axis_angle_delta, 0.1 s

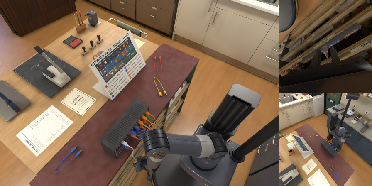R 274 -323 725, -1 -49 -87, 95 -28 15, 32. Base. Camera 551 -113 2005, -47 -33 -82, -58 82 0

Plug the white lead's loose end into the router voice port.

position: -0.1 -0.2 -0.3; rotation: -0.64 -0.18 0.75 0.1; gripper: 4.2
base: 0.0 0.0 0.0
